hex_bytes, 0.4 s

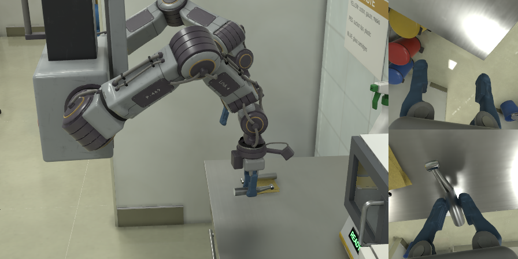R 126 702 1218, -1 100 -1, 18 0 -98, 17. L 116 648 1514, 0 100 0, -95 0 -31, 72. Base. Camera 773, 0 41 91, 100 1 0

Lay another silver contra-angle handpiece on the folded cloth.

A024628787F97FA78FE3A800800800800800800000800800800
